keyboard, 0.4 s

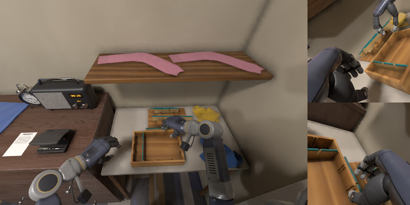R 75 567 363, -19 97 17, -71 -26 66, 32, tips 15 24 124, 21 71 125, 4 70 125, -13 71 122, -28 73 109. L -170 536 246, 27 88 39, -50 47 -72, 29, tips 15 -25 124, 21 -69 125, 4 -69 125, -12 -70 122, -28 -72 109. Base. Head -3 44. Camera 1473, 0 70 71, 100 0 0

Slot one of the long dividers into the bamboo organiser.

R> d34 w16 i1 e13 j1
